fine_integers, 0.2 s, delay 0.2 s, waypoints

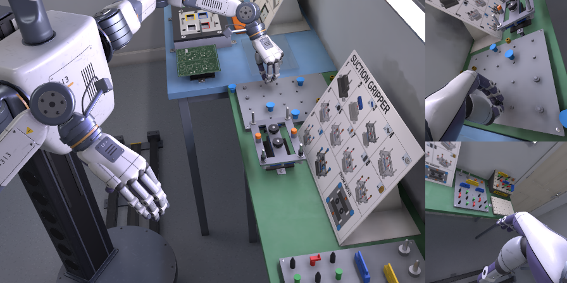R 478 -262 1129, 0 0 -100, 100 0 0, 96, tips 15 -12 123, 21 106 124, 4 106 125, -13 107 122, -28 104 102. L 398 547 865, -1 0 -100, -89 46 1, 5, tips 15 -37 124, 23 -56 125, 6 -57 125, -10 -41 57, -21 -41 51. Base. Camera 934 -709 1754, -40 65 -64, 89 45 -10
47794,-26220,112864,-22215,-22213,4,9600,1496,-1198,12308,2110,10568,12423,396,10621,12529,-1254,10671,12162,-2814,10438,10221,39807,54659,86502,16244,-26769,-85,481,1538,-3691,12370,2337,-5619,12491,639,-5724,12461,-1014,-4092,5719,-2146,-4102,5149,0,0,0

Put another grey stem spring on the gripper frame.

47790,-26274,112892,-22215,-22214,2,9600,1493,-1193,12310,2113,10562,12425,394,10616,12531,-1256,10666,12164,-2814,10434,10224,42943,50266,88901,17835,-25731,-75,0,1534,-4135,12269,2322,-5370,12400,614,-5510,12318,-1015,-4314,5594,-2107,-4104,5121,21,-37,0
